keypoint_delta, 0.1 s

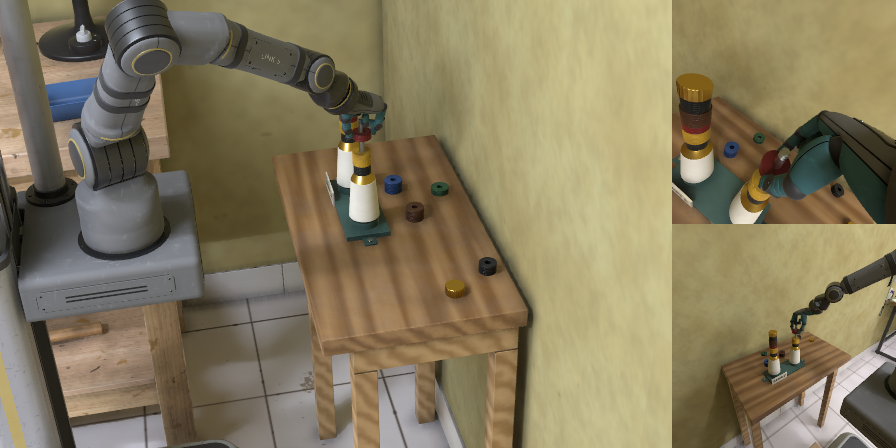R 5 932 1684, -9 93 35, 96 -1 29, 19, tips 13 16 105, 12 57 105, 5 38 53. Base. Camera 1129, -2 55 83, 100 5 0

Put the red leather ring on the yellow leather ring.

R500522499515500505485500496t500509498i501493498m500500500 B500500500
